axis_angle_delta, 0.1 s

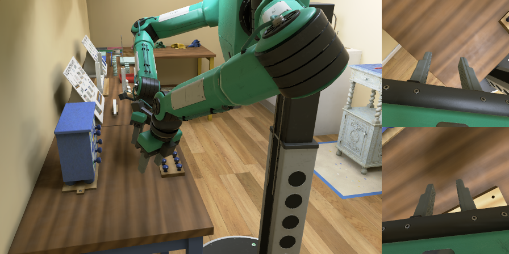R 459 -70 95, 25 -3 -97, -25 -97 -3, 36. L 390 297 185, 29 -31 -90, -74 -68 0, 46. Base. Camera 343 1092 625, -7 -92 -39, -100 7 1

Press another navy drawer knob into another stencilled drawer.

right position: -1.9 -0.2 -0.4; rotation: 0.18 0.88 -0.44 7.9
left position: 0.0 0.0 0.0; rotation: 0.98 0.18 0.11 0.1
base: 0.0 0.0 0.0
